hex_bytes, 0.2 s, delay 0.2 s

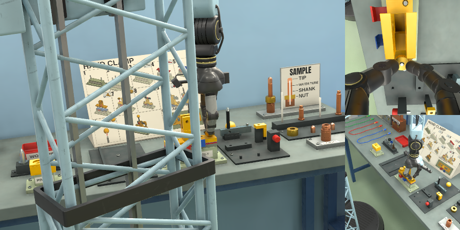R 74 479 1524, 0 100 0, -14 0 99, 10, tips 0 -18 176, 30 125 157, 0 15 177, -30 125 157. Camera 585, -2 28 96, 100 7 0

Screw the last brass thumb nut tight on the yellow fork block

7F88027C780F806AD3EFB800800800800800800800800800800800800
